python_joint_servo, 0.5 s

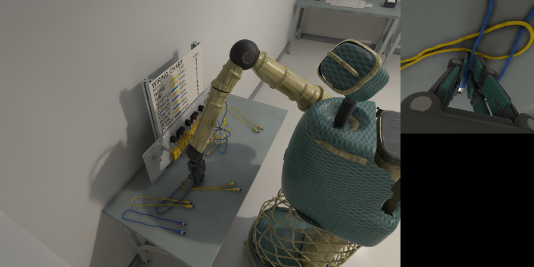R joints 132 -17 35 106 -33 -30 168, 583 171 18, -1 -2 -100, 97 -23 0, 12. Torso joints 599. Base. Camera 192 824 1109, 35 -63 -70, -90 -44 -5
arm.servo_j([2.306, -0.297, 0.603, 1.859, -0.568, -0.530, 2.924])
arm.gripper.move(0.012)
torso.move(0.599)
base.move(0.000, 0.000, 0.000)

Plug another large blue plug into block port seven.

arm.servo_j([2.361, -0.258, 0.635, 1.882, -0.549, -0.575, 2.902])
arm.gripper.move(0.000)
